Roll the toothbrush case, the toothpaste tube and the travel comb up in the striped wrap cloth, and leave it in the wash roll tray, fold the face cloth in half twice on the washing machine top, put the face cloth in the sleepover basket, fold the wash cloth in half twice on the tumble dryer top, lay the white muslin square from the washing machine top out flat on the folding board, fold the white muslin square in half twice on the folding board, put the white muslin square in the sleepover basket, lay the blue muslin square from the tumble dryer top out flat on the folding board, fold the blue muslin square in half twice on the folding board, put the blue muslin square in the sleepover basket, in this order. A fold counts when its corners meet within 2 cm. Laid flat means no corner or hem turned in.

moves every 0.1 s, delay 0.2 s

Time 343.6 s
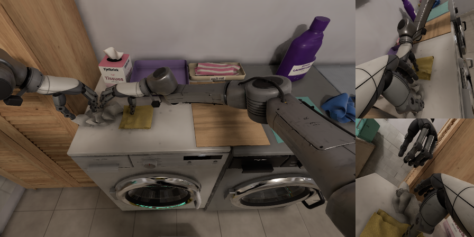C549 R439623370452588500412452500099t509494634i525609635m507609635r488609631e558574330 L422602346500600500421500438049t513481634i525417636m507417635r489416631e356512266 E500549

hold
R501499499
hold
Rt500501500i500498500
R509494499501500499500t501504500i500495500m500496500r500496500
R520486498501500498500t500503501i500497501m500499500r500494500
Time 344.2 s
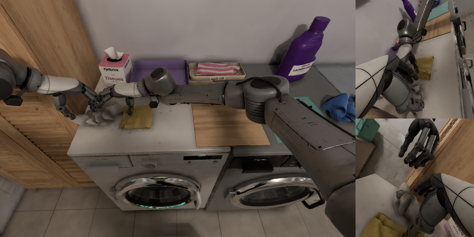C549 R438623370452588500412452500099t509494634i525609635m507609635r488609631e557574330 L422602346500600500421500438049t513481634i525417636m507417635r489416631e356512266 E500549

R528481498500501497500t500500499i500499500r500498500
R531482499500500497500t500502500i500496500m500498500r500499500
R534487498500500497500t501506500i500493500m500494500r500497500
R538493495500500497500i500495500m500490500r500495500
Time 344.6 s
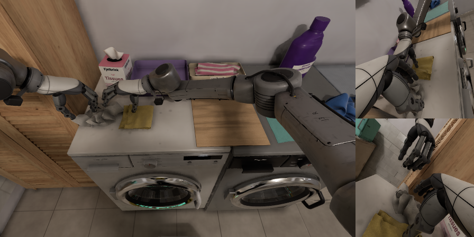C549 R445619369454589501411454501094t510497634i525605636m507607635r488604631e564568331 L422602346500600500421500438049t513481634i525417636m507417635r489416631e356512266 E500549

R542498494500500497500t501507500i500495500m500489500r500492500
R543499493499499497500t501504500i500495500m500495500r500495500 Lm500501500r500501500
R543499493499499497500t501506500i500495500m500495500r500495500 L505500501500495500500
R543499492499499497500i500495500m500495500r500495500 L511502503500489501500t500499500i500501500
